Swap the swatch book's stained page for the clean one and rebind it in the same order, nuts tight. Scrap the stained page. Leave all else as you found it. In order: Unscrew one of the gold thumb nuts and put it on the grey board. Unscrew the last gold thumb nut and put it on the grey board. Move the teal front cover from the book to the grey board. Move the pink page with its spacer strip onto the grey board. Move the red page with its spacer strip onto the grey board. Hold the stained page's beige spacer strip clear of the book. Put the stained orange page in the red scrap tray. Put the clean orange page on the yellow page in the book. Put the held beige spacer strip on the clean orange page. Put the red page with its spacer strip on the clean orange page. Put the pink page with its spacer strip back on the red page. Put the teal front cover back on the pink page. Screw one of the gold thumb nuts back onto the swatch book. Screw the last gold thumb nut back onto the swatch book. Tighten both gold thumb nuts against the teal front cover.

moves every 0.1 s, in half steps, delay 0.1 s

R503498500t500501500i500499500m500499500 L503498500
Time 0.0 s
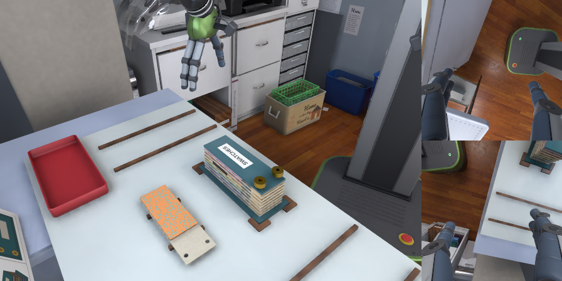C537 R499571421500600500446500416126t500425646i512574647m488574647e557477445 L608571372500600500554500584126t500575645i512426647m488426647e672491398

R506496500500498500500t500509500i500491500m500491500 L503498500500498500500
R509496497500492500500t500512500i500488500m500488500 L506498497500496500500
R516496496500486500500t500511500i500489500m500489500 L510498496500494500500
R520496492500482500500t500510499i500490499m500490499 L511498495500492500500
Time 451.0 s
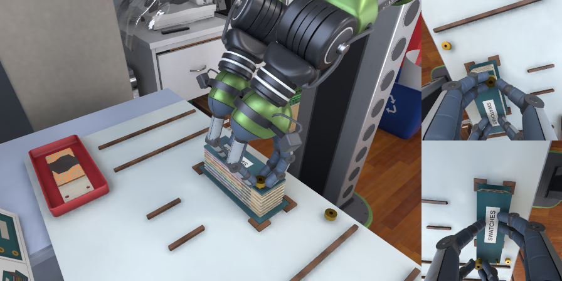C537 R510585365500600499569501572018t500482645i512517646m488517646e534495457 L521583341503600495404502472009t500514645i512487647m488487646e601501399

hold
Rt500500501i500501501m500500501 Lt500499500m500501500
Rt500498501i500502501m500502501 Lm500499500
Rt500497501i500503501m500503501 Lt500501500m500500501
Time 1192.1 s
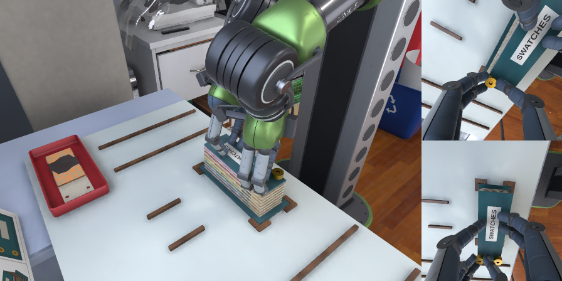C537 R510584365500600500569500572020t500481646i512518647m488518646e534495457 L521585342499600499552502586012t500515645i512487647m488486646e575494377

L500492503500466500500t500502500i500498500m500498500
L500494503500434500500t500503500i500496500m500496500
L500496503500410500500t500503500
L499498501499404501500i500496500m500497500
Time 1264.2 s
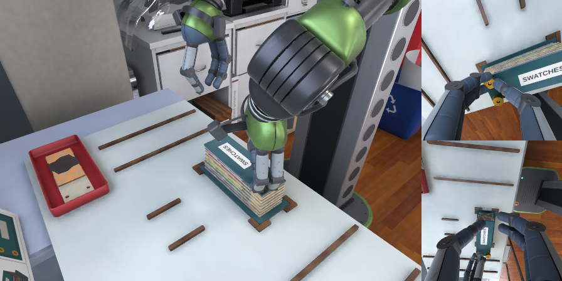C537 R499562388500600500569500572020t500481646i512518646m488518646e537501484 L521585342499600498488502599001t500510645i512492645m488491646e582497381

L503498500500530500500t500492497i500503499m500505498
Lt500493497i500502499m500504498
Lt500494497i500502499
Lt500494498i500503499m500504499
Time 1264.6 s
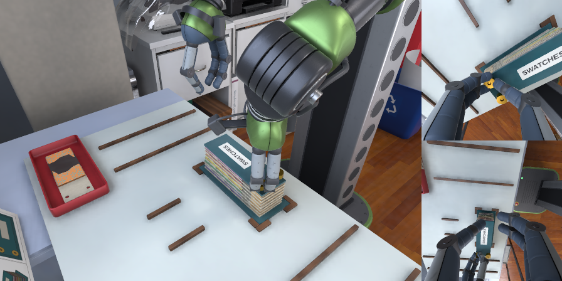C537 R499562388500600500569500572020t500481646i512518646m488518646e537501484 L521585342499600499505501600000t500510644i512492645m488491646e580496379

hold
L500498500500502500500t500492497i500504499m500505498
L501498499500516500500i500503499
L501498499500530500500t500494498i500501500m500503499
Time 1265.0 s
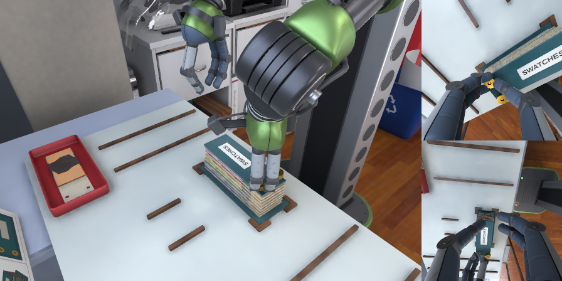C537 R499562388500600500569500572020t500481646i512518646m488518646e537501484 L521585342499600499507501600000t500509645i512493645m488491646e580496379

L501498499500540500500t500496498
L503498500500544500500t500496499m500502500
L503498500500546500500t500497499i500499500m500501500
L503498500500542500500
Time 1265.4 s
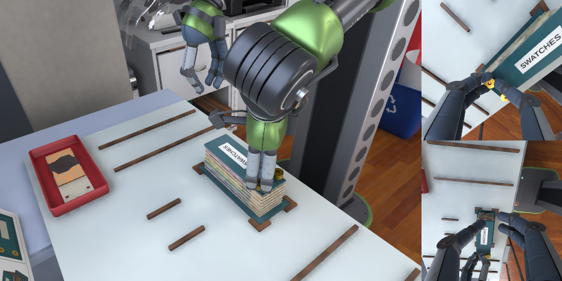C537 R499562388500600500569500572020t500481646i512518646m488518646e537501484 L521585342499600499530501595002t500511645i512492646m488491646e577495378

L500498500500530500500t500497499m500501499
Lt500498499
L500498500
Lt500496499
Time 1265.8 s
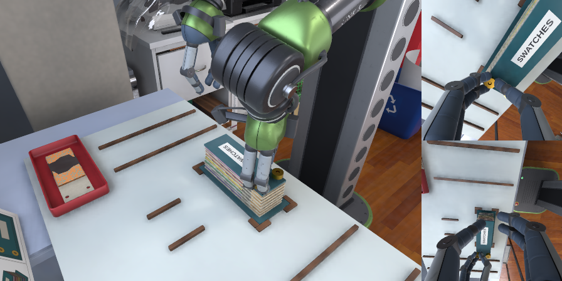C537 R499562388500600500569500572020t500481646i512518646m488518646e537501484 L521585342499600500546501589003t500511645i512491646m488491646e575494377

Lt500493498i500503499m500503499
L501498501499502499500t500492497i500504499m500505499
L501500501497514500500m500504499
L500500500499530501500t500494498i500503499m500503499
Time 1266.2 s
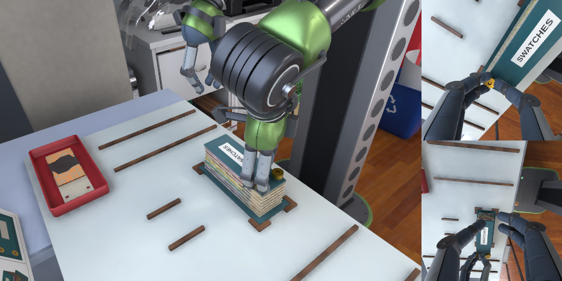C537 R499562388500600500569500572020t500481646i512518646m488518646e537501484 L521585342499600499547501589002t500510645i512492646m488491646e575494377

L500500500500540500500t500496498i500501499m500502499
L501498499500544500500t500497499m500501499
L501498499500546500500t500498499i500499500
L501498499500544500500m500501500
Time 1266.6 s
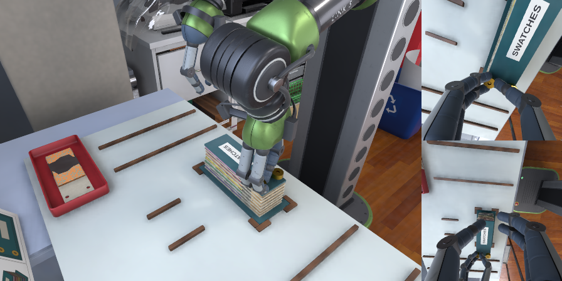C537 R499562388500600500569500572020t500481646i512518646m488518646e537501484 L522585342499600499566501575002t500511645i512492646m488491646e574493377

L500498500500530500500t500494498i500502499m500503499
Lt500492497i500504499m500504499
hold
hold
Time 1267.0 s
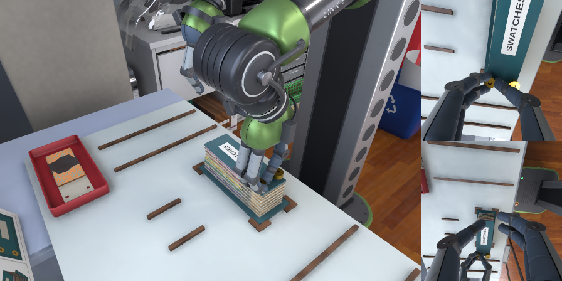C537 R499562388500600500569500572020t500481646i512518646m488518646e537501484 L522585342499600500578501563002t500510645i512491646m488492646e572493377

Lt500494498i500503499m500502499
R500500503 Lt500496499i500502499m500501499
Lt500499500i500501500m500501500
Lt500501500i500499500m500499500
Lt500503499i500497500m500496500
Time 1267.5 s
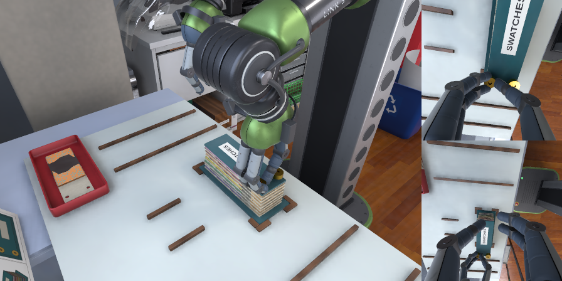C537 R499562388500600500569500572020t500481646i512518646m488518646e537501484 L522585342499600500578501563003t500511646i512491646m488492646e572493377

Lt500504499i500495500m500494500
Lt500508500i500491500m500489501
Lm500489501
Lt500504501m500494501
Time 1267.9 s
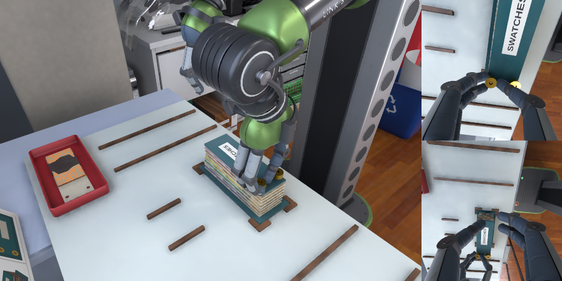C537 R499562388500600500569500572020t500481646i512518646m488518646e537501484 L521585341499600500577501563016t500517645i512484646m488485646e572493377

Lt500501500i500498500m500498500
L503496503m500501500
L503492503500496500500
L501492501500464500500
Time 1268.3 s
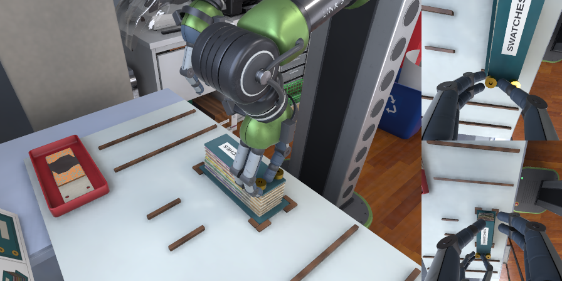C537 R499562388500600500569500572020t500481646i512518646m488518646e537501484 L522585342499600500577501563021t500519645i512481646m488481646e572493377

L500496503499428501500
L500498503500402500500
L500498503500394500500
L499498501500392500500
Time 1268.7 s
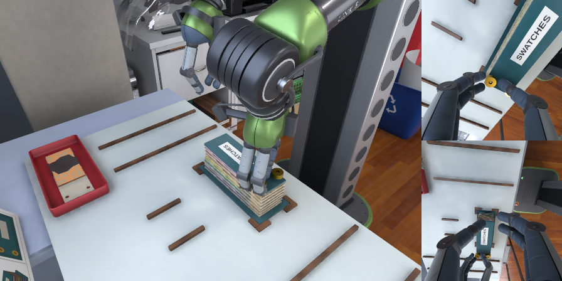C537 R499562388500600500569500572020t500481646i512518646m488518646e537501484 L521584342499600498544502590021t500520645i512481646m488482646e575494378

L499498501500392500500
L499498501501390501500
L500498503500396503500
L501502501500428503500
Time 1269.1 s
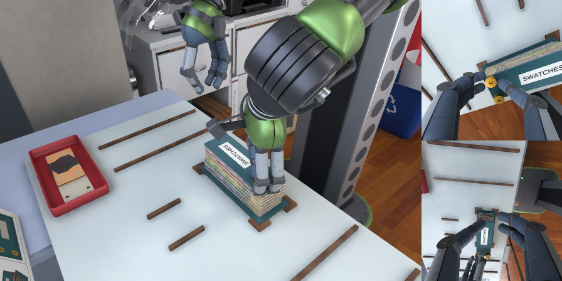C537 R499562388500600500569500572020t500481646i512518646m488518646e537501484 L521584341500600498478502598021t500520645i512481646m488482646e582497380

L503504503
L501504501500490500500
hold
hold
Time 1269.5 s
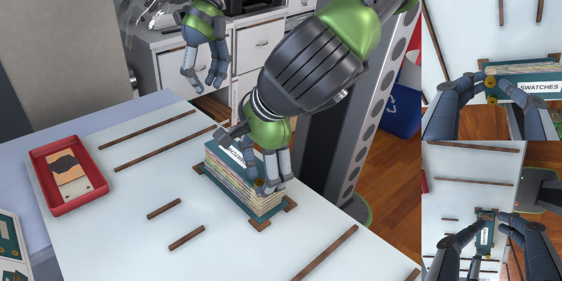C537 R499562388500600500569500572020t500481646i512518646m488518646e537501484 L521585342500600499456501590021t500520645i512481646m488482646e586498384

hold
hold
hold
hold
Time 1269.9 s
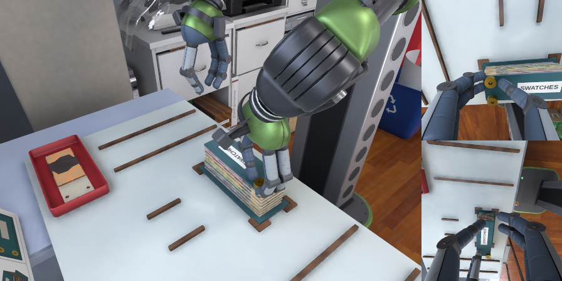C537 R499562388500600500569500572020t500481646i512518646m488518646e537501484 L521585342500600499456501590021t500520645i512481646m488482646e586498383

hold
hold
hold
hold
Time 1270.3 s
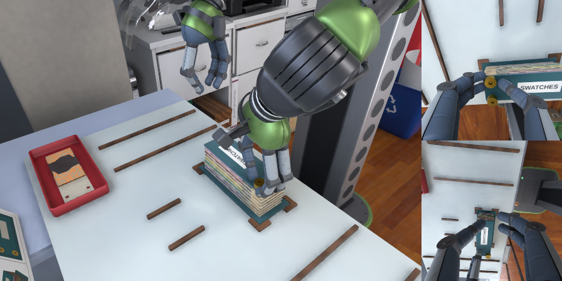C537 R499562388500600500569500572020t500481646i512518646m488518646e537501484 L521585342500600499456501590021t500520645i512481646m488482646e586498383

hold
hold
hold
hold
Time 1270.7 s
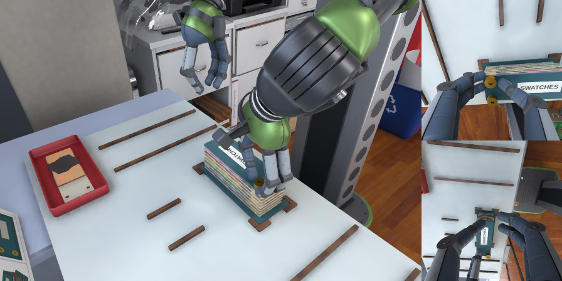C537 R499562388500600500569500572020t500481646i512518646m488518646e537501484 L521585342500600499456501590021t500520645i512481646m488482646e586498383

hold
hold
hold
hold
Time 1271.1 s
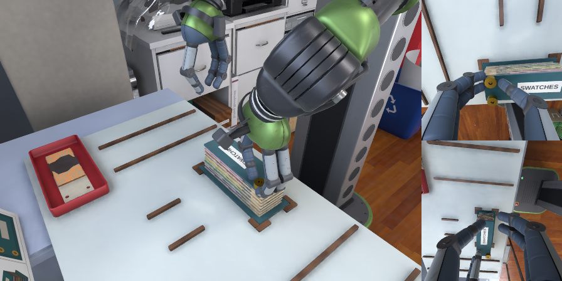C537 R499562388500600500569500572020t500481646i512518646m488518646e537501484 L521585342500600499456501590021t500520645i512481646m488482646e586498383

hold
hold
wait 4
Lt500496500i500504500m500505500
hold
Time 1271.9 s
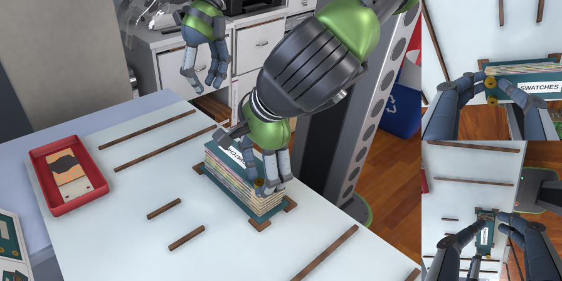C537 R499562388500600500569500572020t500481646i512518646m488518646e537501484 L521585342500600499456501590021t500520645i512481646m488482646e586498383

Lt500495500i500504500m500505500
Lt500496500i500504500
Lt500497499i500502500m500503499
Lt500497499i500502499m500503499
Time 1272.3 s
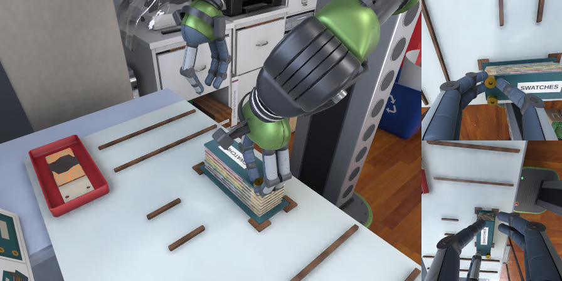C537 R499562388500600500569500572020t500481646i512518646m488518646e537501484 L521585342500600499456501590012t500515645i512485646m488486647e586498383

Lt500497499i500502499m500503499
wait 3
L501498501500520500500
L501498501500538500500
L501498501500552500500
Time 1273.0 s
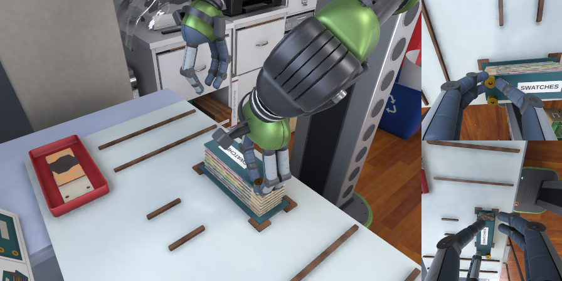C537 R499562388500600500569500572020t500481646i512518646m488518646e537501484 L521585342500600499459501591010t500514645i512486646m488488646e586498383

L503500503500552500500
L503498503500538500500
hold
L501498501
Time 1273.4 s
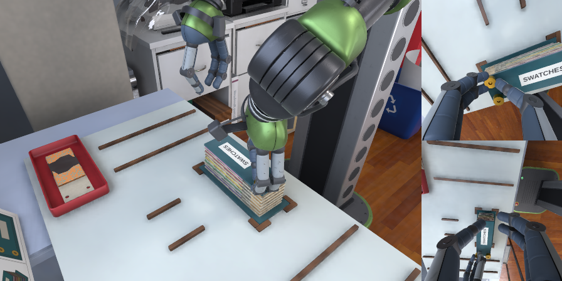C537 R499562388500600500569500572020t500481646i512518646m488518646e537501484 L521585342500600498487501599008t500513645i512487646m488489646e582497380

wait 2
Lt500497499i500502500m500502500
Lt500495498i500504499m500503499
Lm500503499
Lt500497498i500503499m500502499
Lt500496498i500503499m500502499
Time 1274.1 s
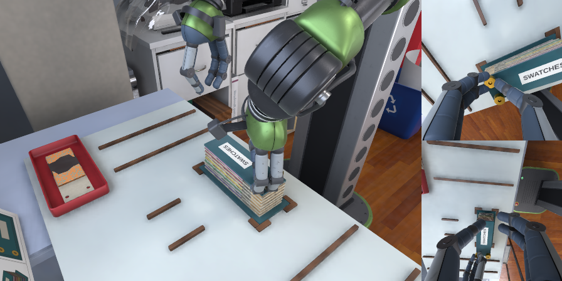C537 R499562388500600500569500572020t500481646i512518646m488518646e537501484 L521585342500600499490501599004t500512644i512489646m488491645e582497380

Lt500495498i500504499m500503499
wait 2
Lt500492497i500506498m500505498
Lt500490496i500508497m500507498
Lt500489496
Li500508497m500507497
Lm500507497
Lt500488494i500510496m500508496
hold
Lt500487494m500509496
Lt500486493i500511495m500510495
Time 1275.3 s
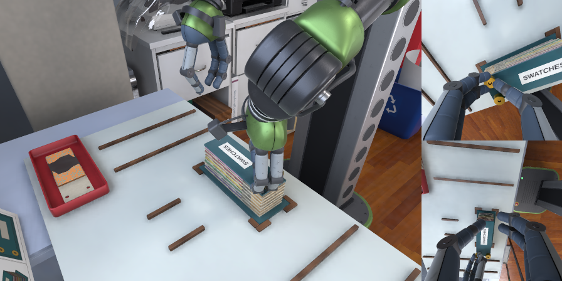C537 R499562388500600500569500572020t500481646i512518646m488518646e537501484 L521585342500600499490501599002t500510644i512490646m488492645e582497380

Lt500483492i500513494m500512494
Li500514494
Lt500483491m500513494
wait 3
L501496501500514500500
L501496501500528500500
L501496501500538500500
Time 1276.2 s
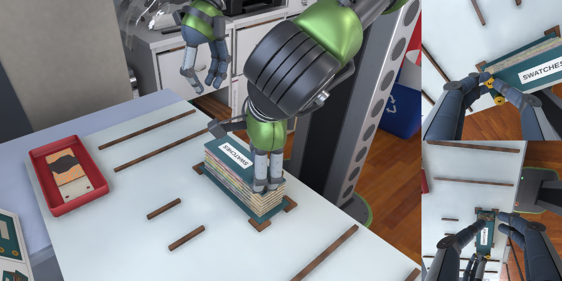C537 R499562388500600500569500572020t500481646i512518646m488518646e537501484 L521585342500600498494502600001t500509643i512490645m488493645e582496380

L500496500500542500500
L503496500500542500500
L503496500500540500500t500485493m500510495
L501496501500528500500
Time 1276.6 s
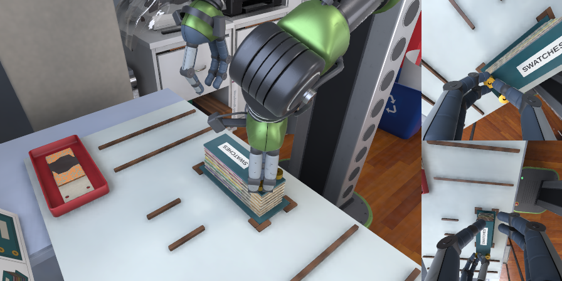C537 R499562388500600500569500572020t500481646i512518646m488518646e537501484 L521585342499600499519502598000t500509643i512489646m488494645e579495378

hold
hold
Lt500486493i500516493m500508496
hold
hold
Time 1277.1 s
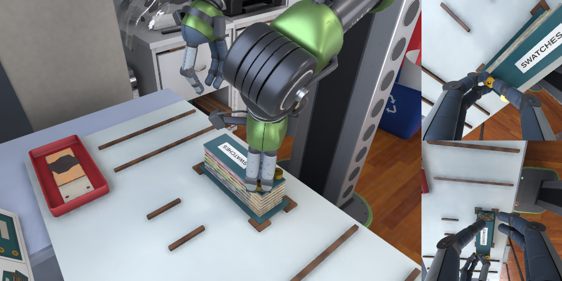C537 R499562388500600500569500572020t500481646i512518646m488518646e537501484 L521585342499600499527501596000t500509643i512488646m488495645e577495378

hold
L501496501500512500500
L501496501500522500500
L501496501500530500500
L501496501500530500500
L501496501500530500500
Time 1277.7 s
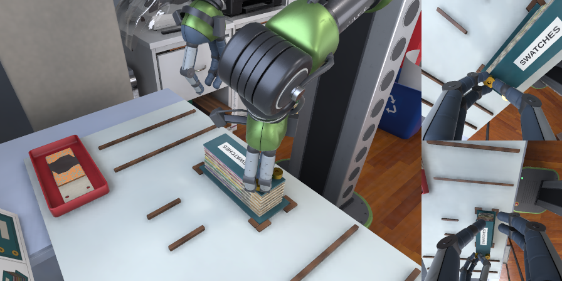C537 R499562388500600500569500572020t500481646i512518646m488518646e537501484 L521585342499600499537501593000t500509643i512487646m488495645e576494377

L501496501500530500500
L500496503500522500500t500487494m500506497
hold
Li500519492
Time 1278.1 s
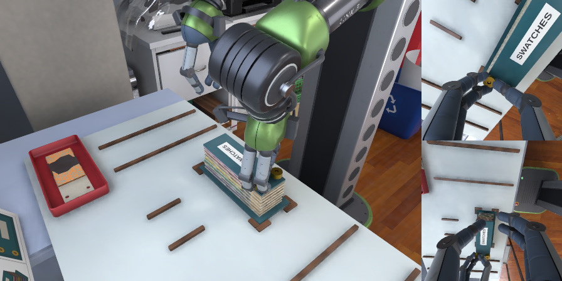C537 R499562388500600500569500572020t500481646i512518646m488518646e537501484 L522585342499600499552501586001t500509643i512487646m488495645e575494377

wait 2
Lt500493497i500510496m500503498
Lt500499500i500501500m500499500
Lt500502500i500499500m500498500
Lt500503500i500498500m500497500
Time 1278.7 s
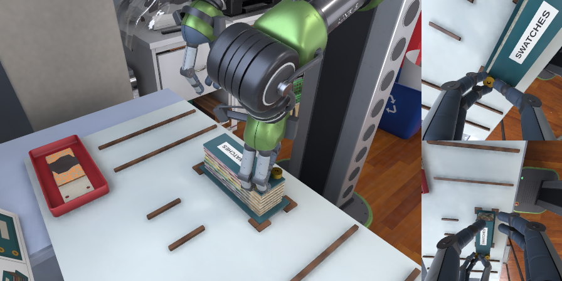C537 R499562388500600500569500572020t500481646i512518646m488518646e537501484 L522585342499600499553501585002t500509644i512485647m488495645e575494377

Lt500504500i500497500m500496500
Lt500507501i500495500m500488501
Lm500486501
Lt500505501i500499499m500487501
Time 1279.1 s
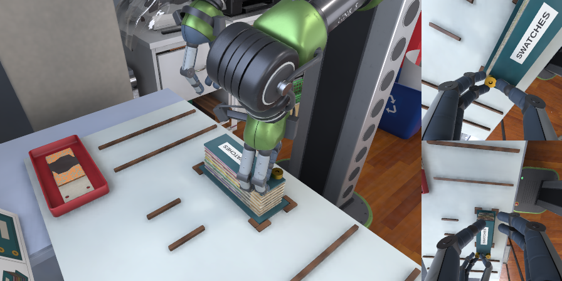C537 R499562388500600500569500572020t500481646i512518646m488518646e537501484 L521585342499600499553501585014t500516644i512481647m488488646e575494377

Li500501500m500493501
Lt500502501i500501500m500499501
Lm500502500
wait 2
L501494501
